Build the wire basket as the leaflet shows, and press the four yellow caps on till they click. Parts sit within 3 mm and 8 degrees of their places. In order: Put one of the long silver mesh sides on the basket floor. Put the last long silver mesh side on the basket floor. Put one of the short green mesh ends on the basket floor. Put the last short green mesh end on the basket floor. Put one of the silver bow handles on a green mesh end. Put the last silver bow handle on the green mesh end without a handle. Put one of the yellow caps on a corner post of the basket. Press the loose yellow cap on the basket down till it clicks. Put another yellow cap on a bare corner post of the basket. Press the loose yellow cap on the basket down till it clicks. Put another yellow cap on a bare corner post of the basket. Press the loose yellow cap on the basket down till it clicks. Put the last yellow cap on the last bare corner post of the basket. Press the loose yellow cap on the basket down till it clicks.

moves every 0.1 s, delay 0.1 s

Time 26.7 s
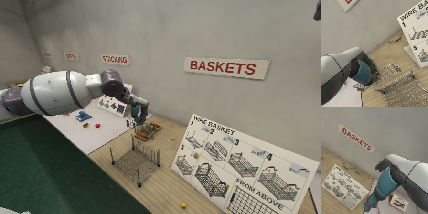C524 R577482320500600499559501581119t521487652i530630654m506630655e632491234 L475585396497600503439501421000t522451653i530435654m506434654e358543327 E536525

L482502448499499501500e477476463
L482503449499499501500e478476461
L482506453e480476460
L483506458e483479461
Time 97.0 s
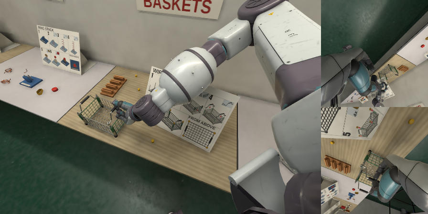C550 R449619350413506549502600492000t525544633i528570635m509556579e579534367 L322589265569498573494400503005t524460633i527424636m509446593e357530143 E473551

hold
hold
R500505499
R501509499499500499500
R501511499
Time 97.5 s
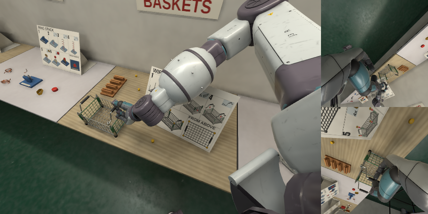C550 R449620349413506549502600492000t525544633i528570635m509556579e579535368 L322589265569498573494400503005t524460633i527424636m509446593e357530143 E473551

R500509500
hold
hold
hold
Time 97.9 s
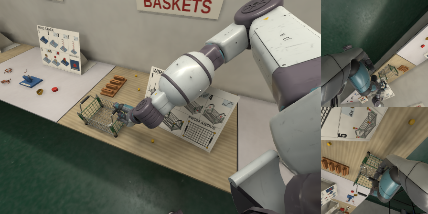C550 R449623349413507548503600491000t525544633i528570635m509556579e578537368 L322589265569498573494400503005t524460633i527424636m509446593e357530143 E473551

hold
R500504500
R500507500
R500508500
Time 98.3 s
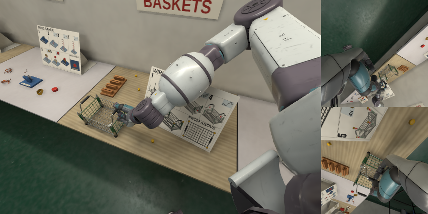C550 R449624349413507548503600491000t525544633i528570635m509556579e578537368 L322589265569498573494400503005t524460633i527424636m509446593e357530143 E473551

R500506500t500504499i501494496
R500504500t500501500i500498499
Rt500499500i500501500
hold
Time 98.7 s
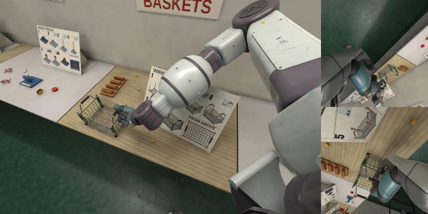C550 R449627349413507549503600491000t525544633i528570636m509556579e578540368 L322589265569498573494400503005t524460633i527424636m509446593e357530143 E473551

Rt500499500i500501500
Rt500498500i500501500
Rt500496500i500503500
Rt500497500i499505500m500499505
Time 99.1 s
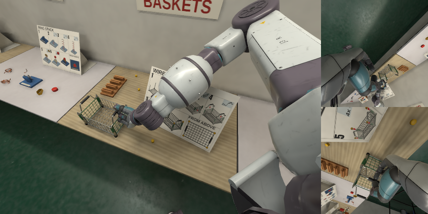C550 R449627349413507548503600491001t525543633i528571636m509556579e578540368 L322589265569498573494400503005t524460633i527424636m509446593e357530143 E473551

Rt500499500i499504500m500498508
Rm500498509
Rm500500507
Rm500500506
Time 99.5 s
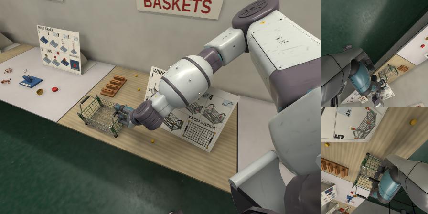C550 R449627349413507548503600491004t524541633i527576636m509554587e578540368 L322589265569498573494400503005t524460633i527424636m509446593e357530143 E473551

hold
hold
R507499496e511509498
R515499492500501499500e520514496
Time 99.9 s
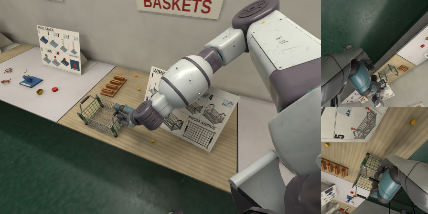C550 R449626349413507548503600492004t524541633i527576636m509554592e578540368 L322589265569498573494400503005t524460633i527424636m509446593e357530143 E473551

R525501490497503493500m500501501e516499497
R528502490493505487500t500498500i500502499e505484498
R525510493488508479500t500495500i499505499e487470502
R521515497484510474500t500494500i499506500
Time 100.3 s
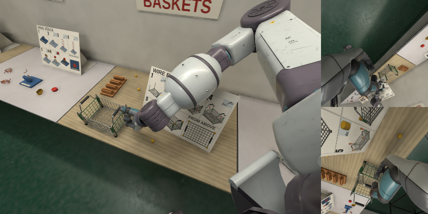C550 R459628345417522552516598484006t524540633i527577635m509555593e583539367 L322589265569498573494400503005t524460633i527424636m509446593e357530143 E473551

R518517498482511472500
R518518496481512472500e468479504
R520518494479512472500e479508503
R524518489476512471500e483516504
